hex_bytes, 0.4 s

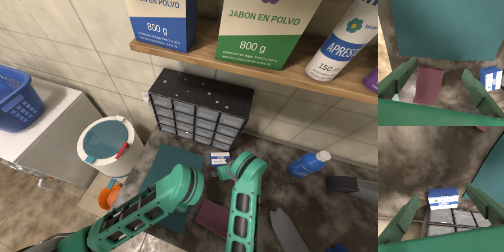R 159 666 192, -3 97 25, -98 2 -20, 101. L -2 634 95, 3 100 5, 48 -6 87, 98. Base. Camera 750, 0 85 53, 100 0 0

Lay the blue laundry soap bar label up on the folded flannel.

5EF7C18B784972499C00D8668457B88A08018010EF800800800
